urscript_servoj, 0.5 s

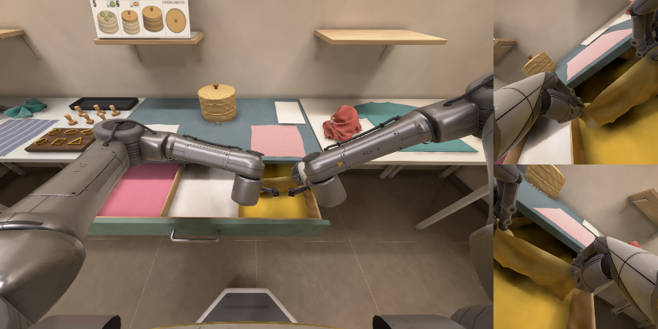R joints 92 58 -113 130 -163 72 -60, 559 -202 774, 29 0 -96, 96 0 29, 0, tips 20 55 126, 26 67 137, 7 63 136, -11 62 131. L joints 77 30 -83 115 -157 94 -77, 561 -17 772, 30 0 -96, -96 1 -30, 0, tips 18 -47 134, 28 -59 137, 6 -58 136, -11 -52 131. Torso joints 604. Base. Head 0 46. Camera 136 -1 1304, 69 0 -72, 0 -100 0
servoj([1.5984, 1.0170, -1.9688, 2.2746, -2.8384, 1.2520, -1.0520]) # right
rq_move(255) # right
set_thumb([0.020, 0.055, 0.126]) # right
set_index([0.026, 0.067, 0.137]) # right
set_middle([0.007, 0.063, 0.136]) # right
set_ring([-0.011, 0.062, 0.131]) # right
servoj([1.3353, 0.5239, -1.4556, 2.0130, -2.7399, 1.6364, -1.3494]) # left
rq_move(255) # left
set_thumb([0.018, -0.047, 0.134]) # left
set_index([0.028, -0.059, 0.137]) # left
set_middle([0.006, -0.058, 0.136]) # left
set_ring([-0.011, -0.052, 0.131]) # left
set_torso([0.604])
set_base([0.000, 0.000, 0.0000])
set_head([-0.0001, 0.8004])

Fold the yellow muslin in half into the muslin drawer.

servoj([1.5596, 1.0082, -1.9794, 2.3046, -2.8337, 1.2643, -1.0402]) # right
set_thumb([0.022, 0.062, 0.122]) # right
set_index([0.025, 0.061, 0.135]) # right
set_middle([0.006, 0.061, 0.135]) # right
servoj([1.3333, 0.5006, -1.4999, 2.0342, -2.7009, 1.6467, -1.2927]) # left
set_thumb([0.022, -0.078, 0.118]) # left
set_index([0.020, -0.037, 0.127]) # left
set_middle([0.006, -0.048, 0.130]) # left
set_base([0.000, 0.000, 0.0002])
